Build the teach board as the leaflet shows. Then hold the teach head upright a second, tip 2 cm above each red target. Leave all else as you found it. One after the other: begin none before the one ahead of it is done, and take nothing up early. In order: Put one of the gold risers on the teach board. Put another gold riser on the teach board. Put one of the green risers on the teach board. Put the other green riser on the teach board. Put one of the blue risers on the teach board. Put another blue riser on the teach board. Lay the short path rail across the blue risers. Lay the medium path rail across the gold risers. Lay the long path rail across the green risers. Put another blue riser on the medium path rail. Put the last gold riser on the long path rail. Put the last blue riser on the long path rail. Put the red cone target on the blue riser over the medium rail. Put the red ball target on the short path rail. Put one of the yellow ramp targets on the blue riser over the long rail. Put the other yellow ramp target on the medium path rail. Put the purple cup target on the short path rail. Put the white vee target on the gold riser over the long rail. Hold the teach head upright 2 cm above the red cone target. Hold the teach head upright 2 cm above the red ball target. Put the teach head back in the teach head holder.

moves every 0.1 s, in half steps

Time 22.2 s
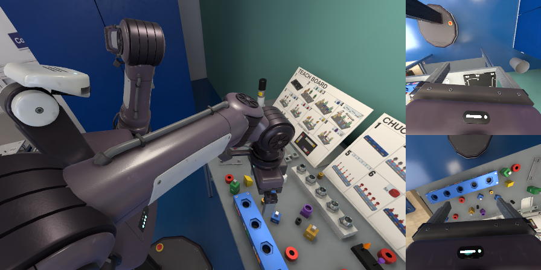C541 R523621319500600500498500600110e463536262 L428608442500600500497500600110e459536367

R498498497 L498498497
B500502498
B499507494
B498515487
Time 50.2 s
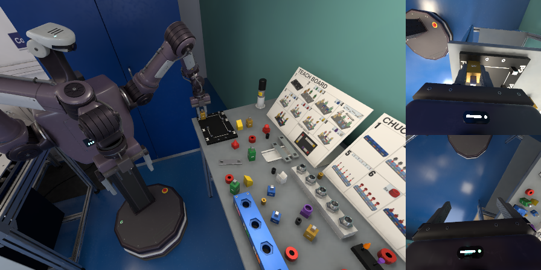C541 R433621336500600500577500564110e352536349 L480676485504599487597500524028e473554441

L497510500
L497506500
L497502500
L497500500
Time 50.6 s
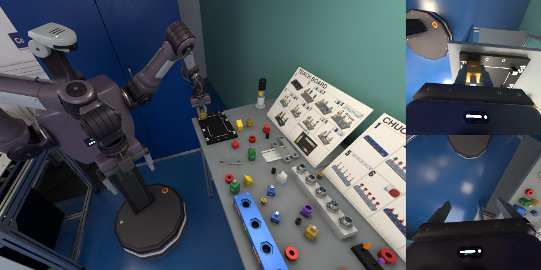C541 R434621337500600500577500564110e352536349 L480676485503599487597500524027e472554441

L497496500
hold
hold
hold
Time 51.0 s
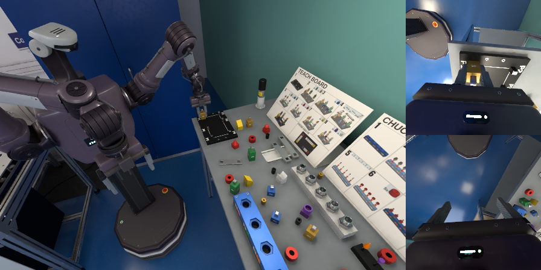C541 R434621337500600500577500564110e352536349 L480676484503599487597500524027e472554440

hold
hold
L497502500
L497506500500500500516
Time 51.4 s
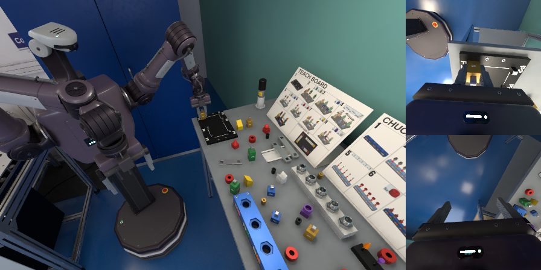C541 R434621337500600500577500564110e352536349 L480676484503599487597500524027e472554440

hold
hold
hold
hold
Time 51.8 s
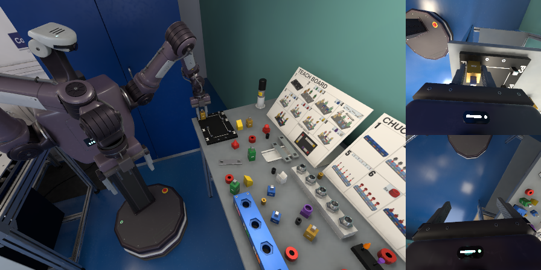C541 R434621337500600500577500564110e352536349 L480676484503599487597500524036e472554441

hold
hold
L496498501
hold
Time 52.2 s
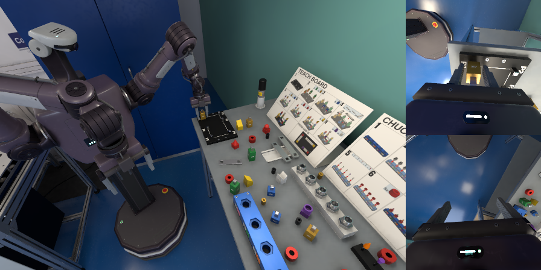C541 R434621337500600500577500564110e352536349 L480677484503599487597500524043e473554441

hold
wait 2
L497488500
L497476500
L496462501
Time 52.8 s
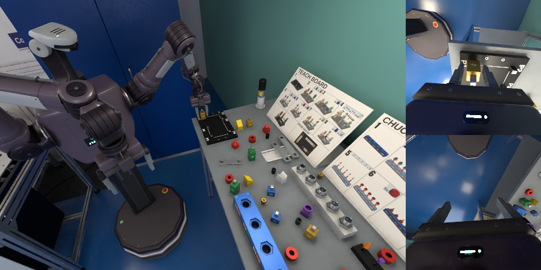C541 R434621337500600500577500564110e352536349 L480674484503599487597500524043e472553439

L496448501
L498434501
L504428499
L527438490502500499500
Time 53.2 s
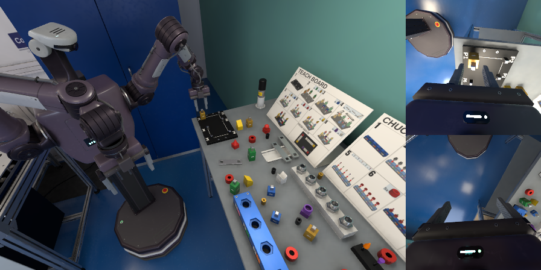C541 R434621337500600500577500564110e352536349 L481661484503599487597500524043e465548433

L553452480503500500500
L574476472504500502500
L587496469504502502500
L589504468506502501500
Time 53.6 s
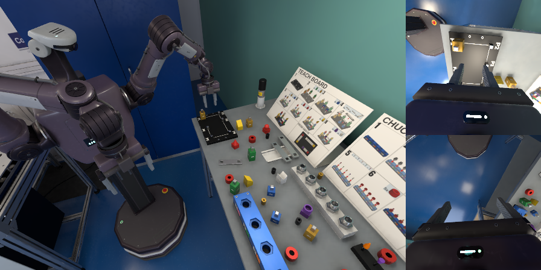C541 R434621337500600500577500564110e352536349 L496655479502599490597500524043e462547429

L586502468506500501500
L586498465504500499500
L586498465504502499500
L586500465506502501500
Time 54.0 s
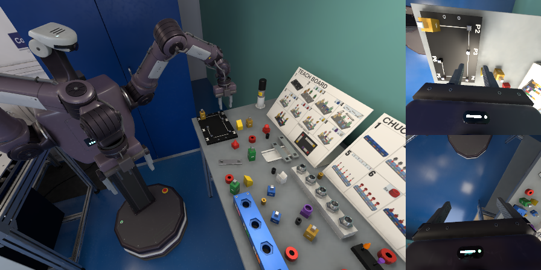C541 R434621337500600500577500564110e352536348 L514655472501600493597500523043e466549429

L586502465506500501500
L588502467504500499500
L584506469506502498500
L572524473504502499500
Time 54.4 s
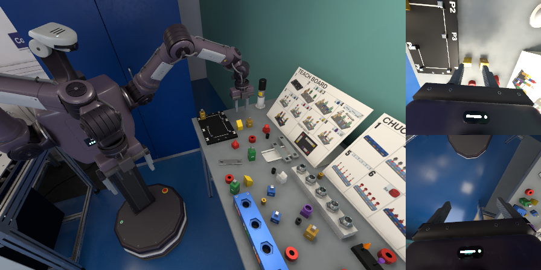C541 R434621337500600500577500564110e352536348 L536657464500600498597500522043e472555431

L554542479503500500500
L528550491502500499500
L506548498
L494542499
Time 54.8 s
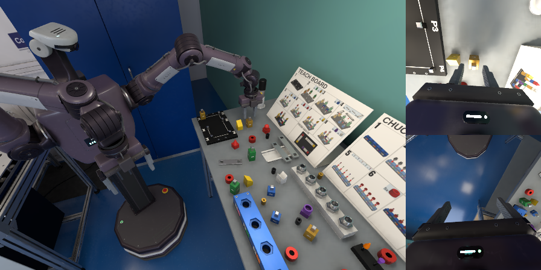C541 R434621337500600500577500564110e352536348 L545667461500600500598500522043e478563433

L493538500
L497538500
L499536498
L497528500
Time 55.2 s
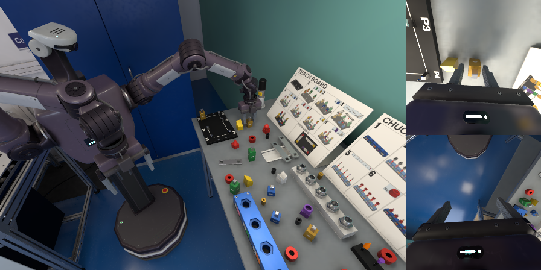C541 R434621337500600500577500564110e352536348 L544676461500600500598500522043e481568433

L497516500
hold
L497498500
L497498500500500500460
